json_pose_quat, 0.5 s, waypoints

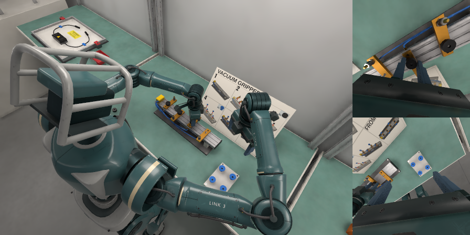R 386 -350 276, 0 0 -100, -55 -83 0, 110. L 467 -99 95, 0 0 -100, 76 66 0, 28. Base. Camera -68 -392 923, 48 36 -80, 60 -80 0
{"right": {"position": [0.386, -0.350, 0.276], "rotation": [0.000, -0.957, 0.289, -0.002], "gripper": 0.110}, "left": {"position": [0.467, -0.099, 0.095], "rotation": [0.001, 0.415, 0.910, -0.001], "gripper": 0.028}, "base": [0.000, 0.000, 0.000]}

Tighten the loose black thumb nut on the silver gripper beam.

{"left": {"rotation": [0.001, 0.345, 0.938, -0.002], "gripper": 0.034}}
